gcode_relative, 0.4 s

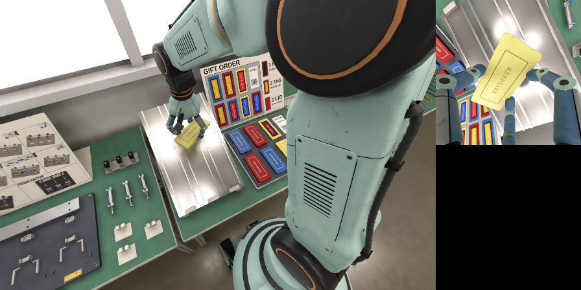R 417 83 1051, 0 1 -100, 87 49 1, 66, tips 0 -48 147, 31 22 146, -31 22 146. Base. Head -28 56. Camera 35 177 1516, 49 -26 -83, -47 -88 0

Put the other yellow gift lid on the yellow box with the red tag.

G91 G1 X-8.6 Y-79.6 Z-13.6 A0.2 B0.4 C12.1 S51.3
